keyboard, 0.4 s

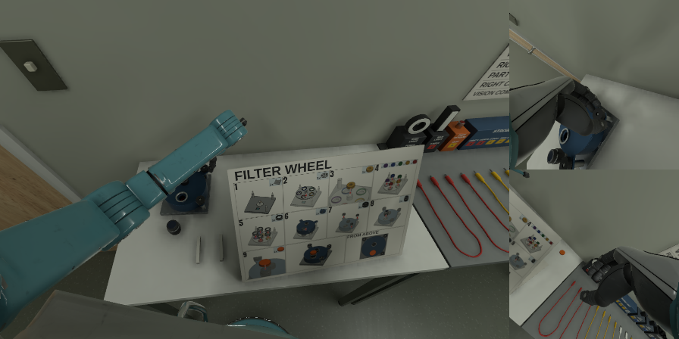R 507 278 260, 0 100 0, -21 0 98, 34, tips 15 22 125, 24 72 125, 6 71 125. L -155 552 439, 0 100 0, 95 0 -30, 27, tips 15 -26 125, 23 -68 126, 6 -68 125. Base. Head 10 52. Camera 621, 0 79 61, 100 0 0

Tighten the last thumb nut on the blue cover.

L> e4 x9 thumb 0 -6 0 index 0 6 0 middle 0 5 0
